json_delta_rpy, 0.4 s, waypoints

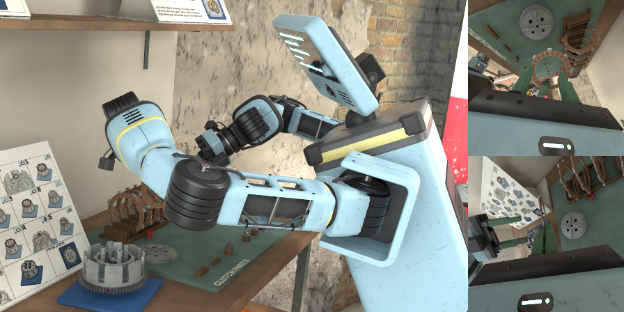R 506 89 205, 64 48 -60, -6 -75 -66, 2. L 539 180 212, -2 -61 -80, 83 -45 32, 50. Base. Camera -59 1377 602, 31 -92 -24, -94 -34 9

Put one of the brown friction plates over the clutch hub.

{"right": {"position": {"x": -7.7, "y": -4.3, "z": -0.9}, "rotation": {"roll": 6.8, "pitch": 0.8, "yaw": 0.6}, "grip": 0.00}, "left": {"position": {"x": -4.4, "y": -39.0, "z": -10.3}, "rotation": {"roll": -4.4, "pitch": -1.6, "yaw": -4.7}}}
